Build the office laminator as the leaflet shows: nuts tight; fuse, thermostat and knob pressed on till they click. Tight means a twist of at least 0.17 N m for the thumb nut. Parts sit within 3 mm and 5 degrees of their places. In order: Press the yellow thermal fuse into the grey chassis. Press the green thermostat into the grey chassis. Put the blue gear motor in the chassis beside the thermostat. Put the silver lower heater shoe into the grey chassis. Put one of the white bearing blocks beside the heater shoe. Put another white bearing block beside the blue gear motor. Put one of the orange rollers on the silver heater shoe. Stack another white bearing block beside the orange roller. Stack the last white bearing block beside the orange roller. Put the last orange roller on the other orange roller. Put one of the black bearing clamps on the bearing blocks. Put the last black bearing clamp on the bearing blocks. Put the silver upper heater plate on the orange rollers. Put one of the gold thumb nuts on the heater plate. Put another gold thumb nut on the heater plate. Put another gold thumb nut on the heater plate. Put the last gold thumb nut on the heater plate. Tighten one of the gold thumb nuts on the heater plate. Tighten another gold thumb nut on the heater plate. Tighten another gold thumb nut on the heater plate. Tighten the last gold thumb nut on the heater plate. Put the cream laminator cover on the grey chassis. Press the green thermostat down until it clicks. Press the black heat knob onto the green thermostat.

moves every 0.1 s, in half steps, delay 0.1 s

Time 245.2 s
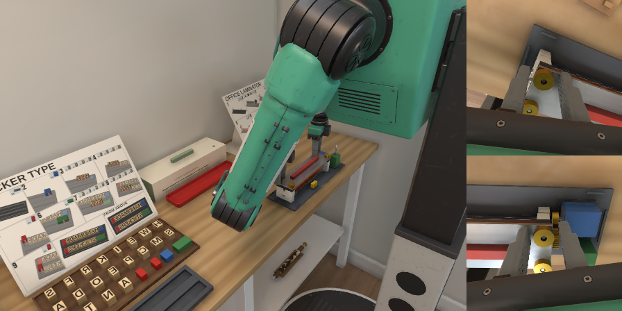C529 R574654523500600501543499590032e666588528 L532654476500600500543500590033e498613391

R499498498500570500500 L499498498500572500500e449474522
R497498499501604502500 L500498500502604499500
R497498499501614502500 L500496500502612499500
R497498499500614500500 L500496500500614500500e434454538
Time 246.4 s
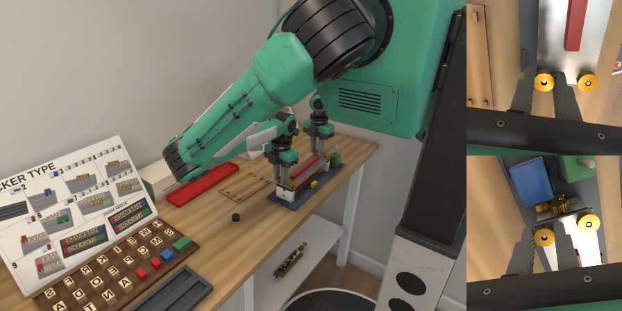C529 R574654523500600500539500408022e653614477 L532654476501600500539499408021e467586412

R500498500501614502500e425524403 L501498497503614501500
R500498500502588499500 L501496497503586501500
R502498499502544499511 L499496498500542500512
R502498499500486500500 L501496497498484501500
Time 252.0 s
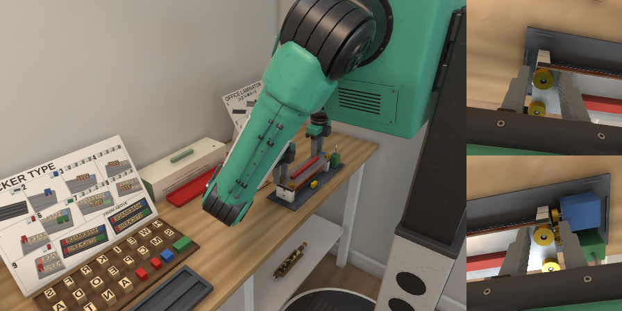C529 R574654523501600501546499589033e666589527 L533654476501600500546500589033e495611392

R499496498498480501486 L501498497501480502486
R500496496500540500500 L499500498503540501500
R498498496500588500500 L499500498502588499500e439468525
R499498498500610500500 L498500501500610500500
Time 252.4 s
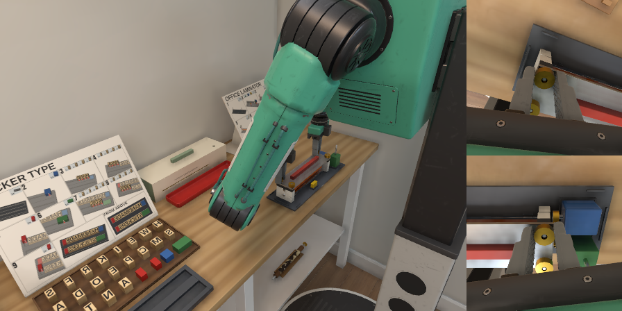C529 R574654523501600500575500567023e666591524 L532654476501600500575500567023e491609393

R501498497501614502500 L500500500500614500500
R501498497501614502500 L500498500500616500500
R501498497500614500500 L500498500502616499500e439450540
R501498497500616500500 L502498499502614499500
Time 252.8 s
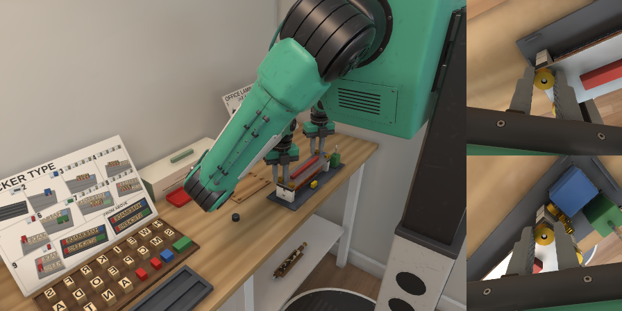C529 R574654523500600500600500500023e666601508 L532654476501600500600499500022e478600401

R499498498500616500500 L501498497502614499500
R499498498500614500500e465544404 L501496497501616502500
R499498498501614502500 L501496497501614502500
R499498498503614501500 L501496497500614500500
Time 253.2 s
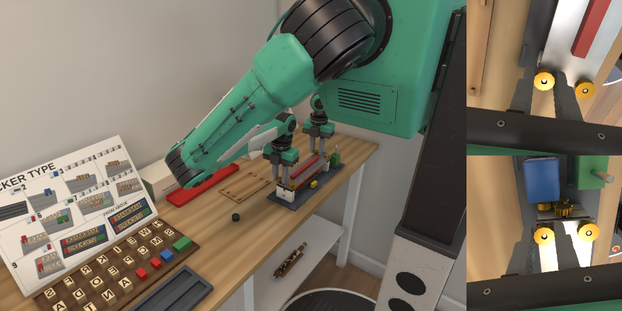C529 R574654523500600500567500426023e659610487 L532654476500600500567500425022e469589409

R499500498503616501500e438538399 L501496497500612500500
R497498499501614502500 L501496497500612500500
R499498498501608502500e428522410 L501496497500606500500
R499500498500570500500 L501496497500568500500
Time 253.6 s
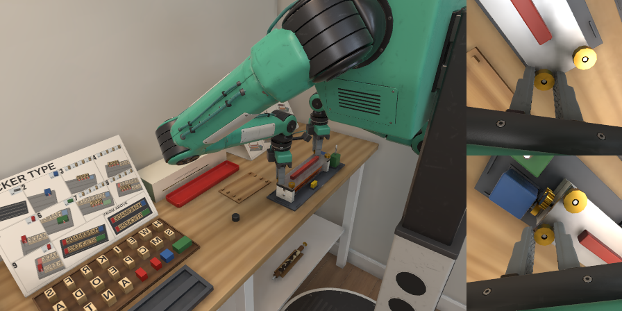C529 R574654523500600500493500400023e646617466 L532654476500600500491500400022e464579417

R499500498500530500500 L501496497500528500500
hold
hold
R499500498500456500515 L501496497500454500511
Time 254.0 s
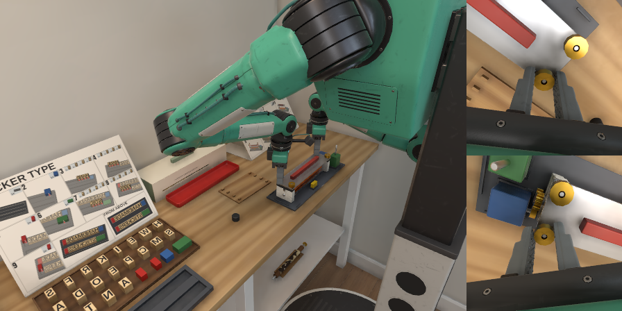C529 R574654523500600500480500402023e643617463 L532654476500600500479500402022e463577418

R498500496500408500511e562484579 L501496497500408500500e514538469
R501500497501388502500 L502498499500388500500
R504498498500386500500e565468604 L500498500500386500500
R502498499500386500500 L499500498500388500500
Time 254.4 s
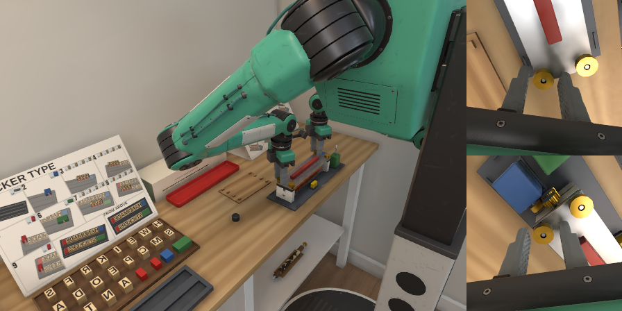C529 R574654522500600501551500414034e656613482 L532654476501600500551499414033e467587411

R499498498498388501500 L498500496501388502500
R499500498498388501500e537454604 L500500496501386502500
R501498497500386500500 L501500497500386500500
R502498499500386500500 L501500497500388500500
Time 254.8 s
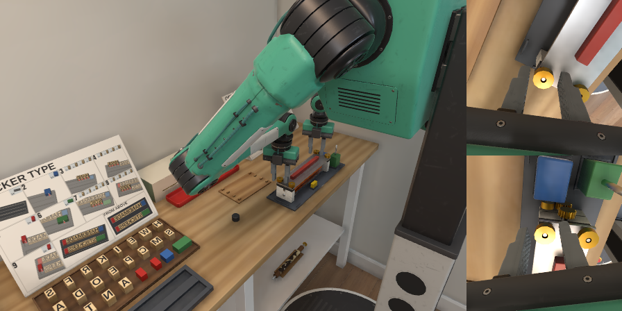C529 R574654522500600501598500480034e664603503 L532654476501600500598499480033e476597402

R502498499497388499500 L501498497500388500500e546544467
R502498499497388499500 L501498497500388500500
R499498498500388500500 L499500498500388500500
R499498498500388500500 L499500498501388502500
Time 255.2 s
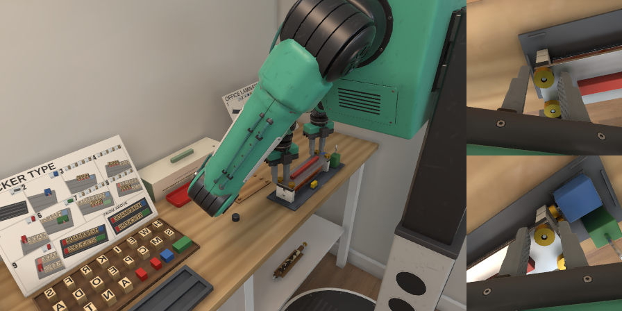C529 R574654523500600501581499559034e666593521 L532654476501600500581499559033e487607395

R500496496498396501500 L499500498501396502500e561534475
R501496497498432501500 L499500498500432500500
R501498497500480500486 L499498498500480500486
R501498497500540500500 L501498497501540502500
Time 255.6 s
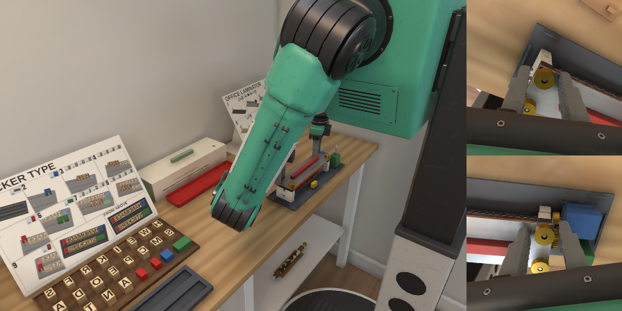C529 R574654523500600500542500591033e666587529 L532654476501600500543500591027e496612391

R498498496500588500500 L501498497501588502500
R499498498500610500500 L501500497500610500500
R499498498500614500500 L502498499500614500500e431454537
R499498498500614500500 L500498500500614500500
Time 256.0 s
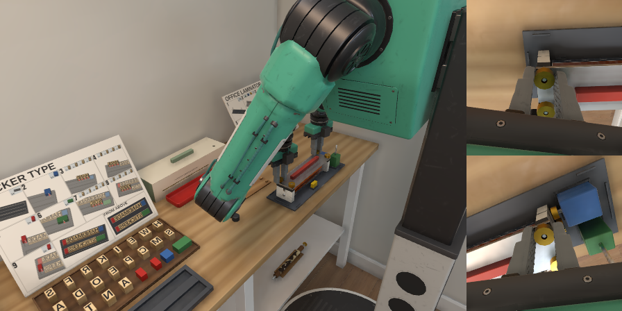C529 R574654523501600500595499530022e666595517 L532654476500600500595500530023e484605397

R499498498501614502500 L502498499500614500500
R499498498501612502500 L502498499502612499500
R499498498501612502500 L502498499502612499500
R499500498500614500500 L502496499500614500500e456446543
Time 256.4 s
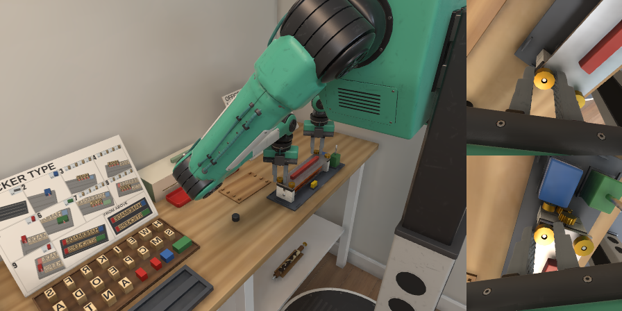C529 R574654523500600500591500460022e663606499 L532654476500600500591500459023e473595404

R499500498500614500500 L504496498500614500500
R499500498501614502500e450540400 L504498498500612500500
R499500498503614501500 L504498498502612499500
R499500498502614499500e433530401 L504498498502612499500
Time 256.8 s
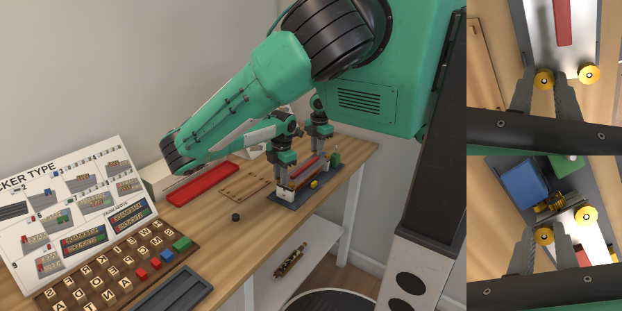C529 R574654523500600500531500405022e654614477 L532654476500600500531500405023e466584413

R499500498500606500500 L501498497500606500500
R499500498500568500500 L501496497500568500500
R501498497500522500512 L499496498500520500514
R499498498501462502500e528494535 L499496498500460500512
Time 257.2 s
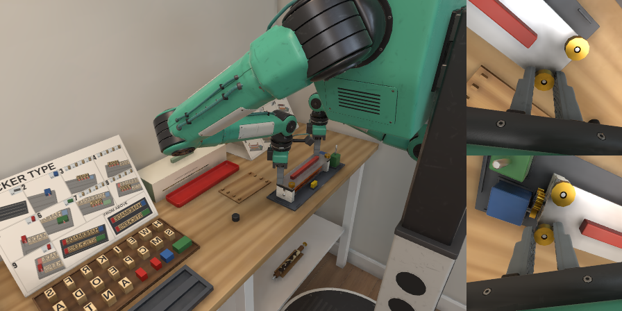C529 R574654523500600500485500401034e644617464 L532654476500600500484500401035e463577419

R499500498501412502500 L501498497500412500500
R502500499500390500500e566476601 L501500497500390500500
R501498497500388500500 L500500500500388500500
R499498498500386500500e553462607 L500500500500388500500e527546465
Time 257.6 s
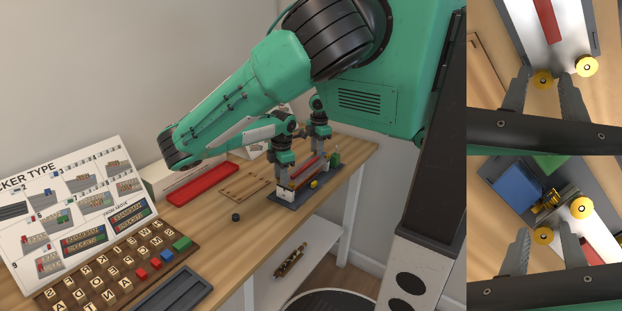C529 R574654523500600501550500414034e657612482 L532654476501600500551500414033e467587411

R499498498500386500500 L499500498500386500500
R500498500500388500500 L499498498498388501500
R501498497498386501500 L501498497498388501500
R501498497497386499500 L501500497501388502500
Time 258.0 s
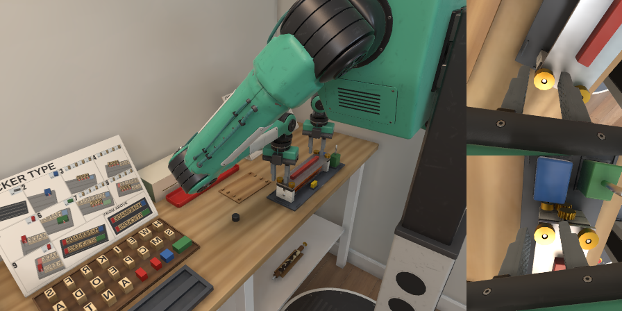C529 R574654522500600501598500480034e665603504 L532654476501600499598499480033e475597403

R501498497499388498500 L500500496501388502500
R499496498500388500500 L500500496500388500500e551542467
R499496498498388501500 L499498498500388500500
R500498500498388501500 L500498500501388502500
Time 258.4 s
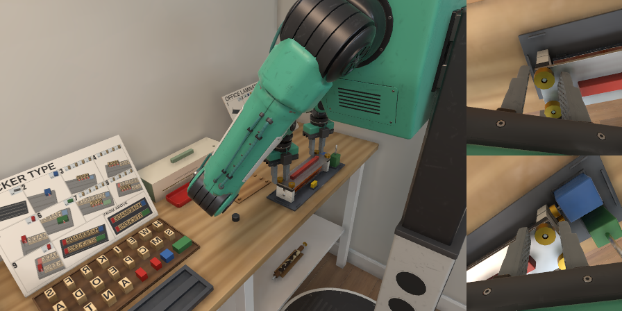C529 R574654522500600501581499559034e666593521 L532654476501600500581500559033e487607395

R502498499500396500500 L502498499501394502500
R501498497500432500500 L503500496500430500500
R500498496499472498500 L501500497500472500500
R498498496
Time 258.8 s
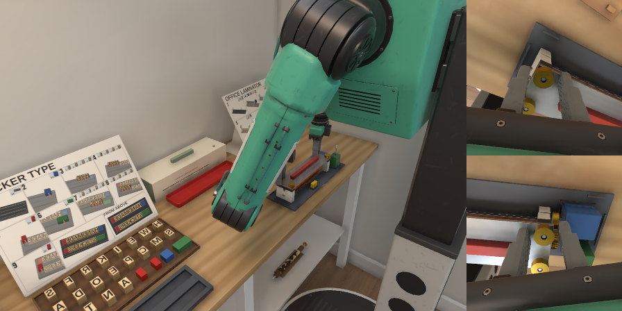C529 R574654523501600500540499591034e665587529 L532654476501600500540500592033e497612391

L499498498
hold
hold
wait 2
R501498497501546502486 L499500498502546499486e463480515
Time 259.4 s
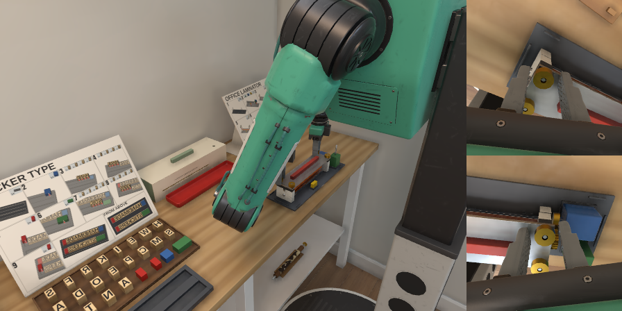C529 R574654523501600500541499591034e665587529 L532654476501600500541500591033e497612391

R501498497501592502500 L501500497502592499500
R501500497500610500500 L498498496501612502500
R500500496500614500500 L504496498500614500500
R500500496500614500500 L502496499500614500500e438452538
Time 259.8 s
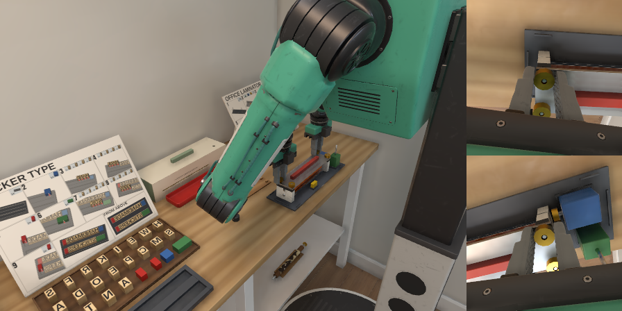C529 R574654523501600500587499550023e666595517 L532654476500600500587500549023e484604397

R500500496501614502500 L502496499502612499496
R500500496501614502500e485548417 L502496499502612499500
R500498496501612502500 L504496498500612500500
R498498496500612500500 L503496496500612500500
